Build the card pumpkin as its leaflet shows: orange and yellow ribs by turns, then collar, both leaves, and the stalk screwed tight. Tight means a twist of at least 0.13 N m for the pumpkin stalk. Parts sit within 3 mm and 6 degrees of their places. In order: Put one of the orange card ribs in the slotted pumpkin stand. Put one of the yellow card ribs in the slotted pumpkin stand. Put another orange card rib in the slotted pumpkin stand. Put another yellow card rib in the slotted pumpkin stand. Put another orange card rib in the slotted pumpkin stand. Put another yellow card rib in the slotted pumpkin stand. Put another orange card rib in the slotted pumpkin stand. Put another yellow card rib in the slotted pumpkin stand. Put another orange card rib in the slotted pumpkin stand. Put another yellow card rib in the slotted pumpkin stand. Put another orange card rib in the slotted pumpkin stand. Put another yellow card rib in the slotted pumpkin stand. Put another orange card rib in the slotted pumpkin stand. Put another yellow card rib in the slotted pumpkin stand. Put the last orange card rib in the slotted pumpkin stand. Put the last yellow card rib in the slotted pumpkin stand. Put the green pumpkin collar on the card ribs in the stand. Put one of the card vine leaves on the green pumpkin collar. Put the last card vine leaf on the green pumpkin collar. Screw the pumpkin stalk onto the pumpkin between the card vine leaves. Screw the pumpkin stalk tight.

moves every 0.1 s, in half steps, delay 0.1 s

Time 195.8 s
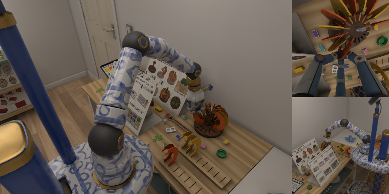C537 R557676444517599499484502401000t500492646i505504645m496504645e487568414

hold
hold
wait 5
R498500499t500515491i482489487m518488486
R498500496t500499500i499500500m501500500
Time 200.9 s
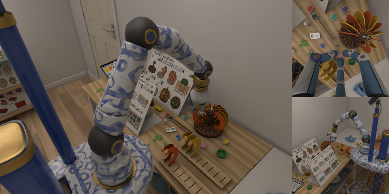C537 R555660428506598518591501459014t500484646i513507646m487508646e495549386

R498500486500464500500
R499500484502466501500
R501500486502466501500
R499498484500464500500
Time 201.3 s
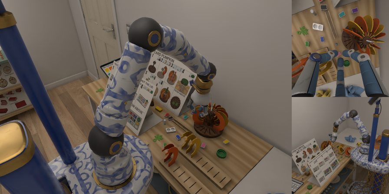C537 R554660424501598519599501486014t500484646i513507646m487508646e498549382

R499498484500464500500
R498500486500464500500
R498500486500466500500
R498500486502466501500
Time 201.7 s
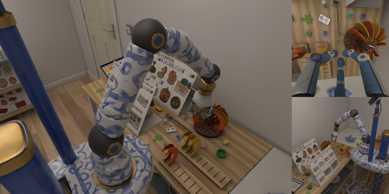C537 R554660421496598519599501514014t500484646i513507646m487508646e500549379

R498500486502464501500
R499500484500464500500
R499500484500464500500
R497500483500466500500
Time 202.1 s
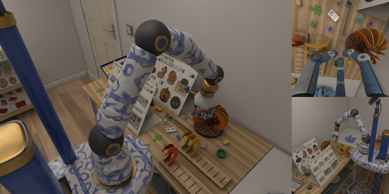C537 R553660418491598518592501540014t500484646i513507646m487508646e502549376

R498500486500464500500
R499500487500464500500
R499500487500466500500
R501500486500466500500
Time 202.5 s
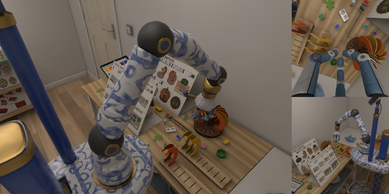C537 R553660414487598515577501564014t500484646i513507646m487508646e504550374

R499500487500464500500
R499500487500464500500
R498500486500466503500
R496500485499464502500
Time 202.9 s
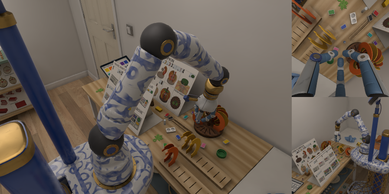C537 R553660411483598511557500582014t500484646i513507646m487508646e506550373

R497500488500464500500
R497498488500464500500
R501498486500464500500
R501500486499466502500
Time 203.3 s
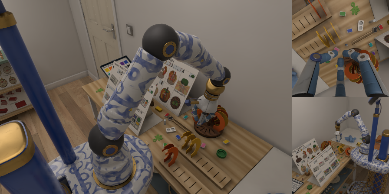C537 R552660408480598506532500595014t500484646i513507646m487508646e507551372

R498502486499466502500
R498500486500464500500
R499500487500464500500
R499500487500466500500
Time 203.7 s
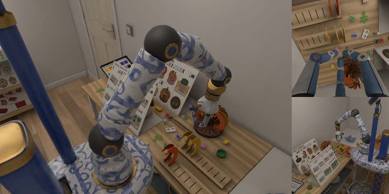C537 R552660405479598501505501600014t500484646i513507646m487508646e508551371

R498500486500466500500
R495500486499464502500
R495502486499464502500
R498504486502464501500
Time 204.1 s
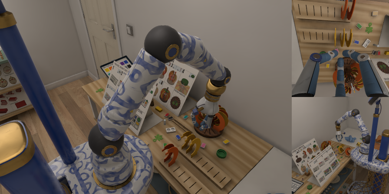C537 R552660402479598495478501598014t500484646i513507646m487508646e509551370

R498504486502466501500
R500504490500480500500
hold
hold
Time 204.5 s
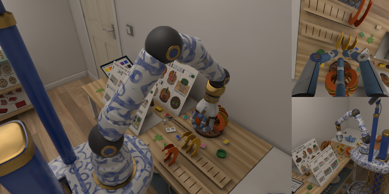C537 R551661399480598491457500590014t500484646i513507646m487508646e509551369

hold
R499506494500488500500
R497512490500474500500e500502507
R497516490500474500500
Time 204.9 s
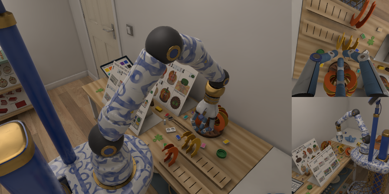C537 R551662398481598489451500587014t500484646i513507646m487508646e509551369

R497520490500480500500
R499522494500488500500
R500522497500494500500
R498514499
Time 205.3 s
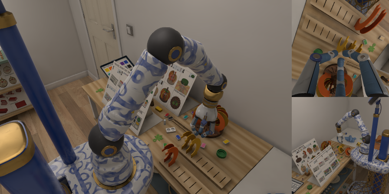C537 R551667397482597487440500580014t500484646i513507646m487508646e510553370

R498504499
hold
hold
hold
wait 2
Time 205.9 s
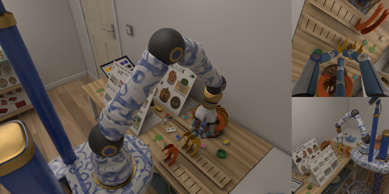C537 R551668396482598487439500580014t500484646i513507646m487508646e511553370

R498514506t500498500i502501500m497501500
R496530509
R497536508
R498534503
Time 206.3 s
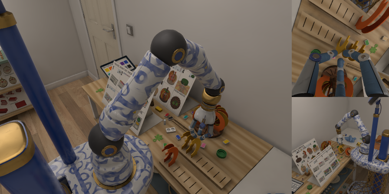C537 R550673398482597487439500580018t500483646i514508646m485509646e512555371

R500528500
R501522498
R501516498
R501510498
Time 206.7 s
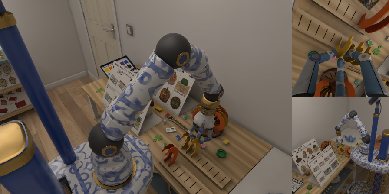C537 R550678398482597487439500580019t500482646i515508646m485509646e516558373

hold
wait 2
R500500500t500505500i496498500m504498500
hold
hold
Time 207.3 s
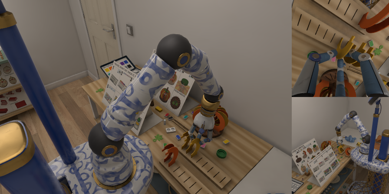C537 R550679398482598487439500580018t500483646i514508646m485509646e516558373

Rt500505500i496498500m504498500
Rt500505500i496498500m504498500
Ri496498500m504498500
Rt500499500i496497500m504497500
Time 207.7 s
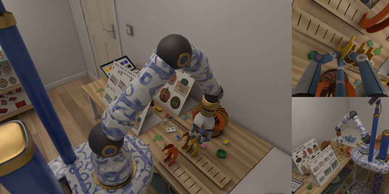C537 R550679398482598487439500580007t500489647i510506647m490506647e516559373

Ri495496500m500499500
hold
Rt500514493i486491490m514492491
Rt500525485i474485476m527484478
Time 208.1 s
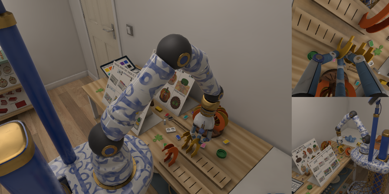C537 R550679398482598487439500580004t500488647i506504648m491505647e516558373

Rt500532478i467480464m535480466
Ri468480466m533481468
R500496500t500529479
R500492500
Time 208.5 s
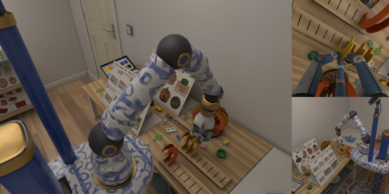C537 R550679398482598487439500580000t500492646i504504645m494504645e516559373

R502480501
R500464503
R500448503
R502432501
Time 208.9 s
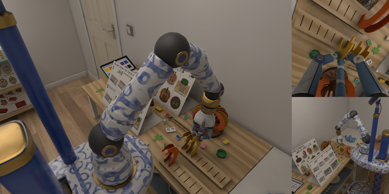C537 R551675398482598487439500580000t500492646i504504645m494504645e514556372

R503418500
R501408498
R500410500500506503500
R498420503500516503500
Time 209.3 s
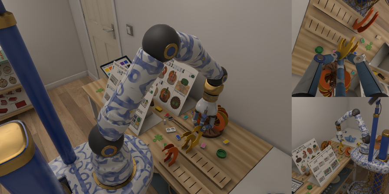C537 R551657398483598487439500580000t500492646i504504645m494504645e506549368

R501438508500526500500
R503460512500532500500
R504476515499534502500
R503484512499536502500
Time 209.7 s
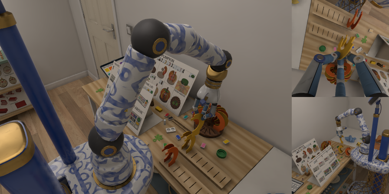C537 R551643400481598491454499589000t500492646i504504645m494504645e501546367

R503490512500536500500
R501492513500536500500
R501494513500536500500
R502496511500536500500
